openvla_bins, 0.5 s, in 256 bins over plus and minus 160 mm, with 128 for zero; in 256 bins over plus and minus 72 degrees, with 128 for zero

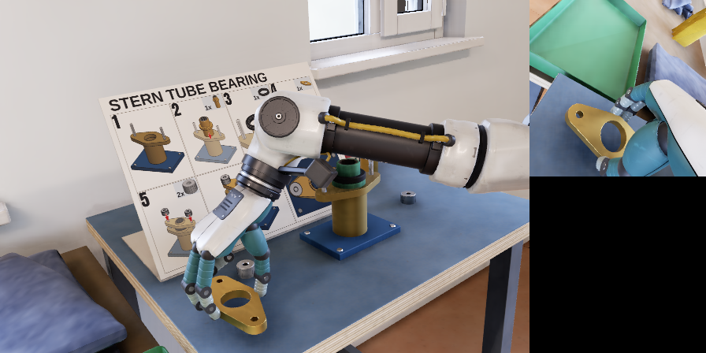R -38 153 597, 10 93 34, -88 24 -41, 52, tips 15 12 125, 24 79 125, 6 79 126, -10 43 56, -22 42 51. Base. Camera 383, -9 -93 -34

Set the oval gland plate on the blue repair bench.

129 141 132 128 128 128 98 128 128 128 128 128 128 128 128 128 128 128 128 128 128 128 128 128 128
